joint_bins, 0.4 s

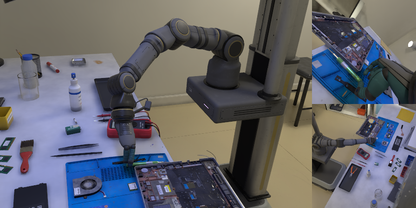R joints -9 69 44 55 -13 43 -54, 533 370 21, 0 0 -100, 14 99 0, 11, tips 14 23 91, 14 56 92, 5 37 63. Torso joints 455. Camera 685 1062 552, -28 -85 -44, -96 29 4

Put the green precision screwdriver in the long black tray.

127 134 127 125 128 126 124 34 128 128 128 128 128 128 128 128 128 128
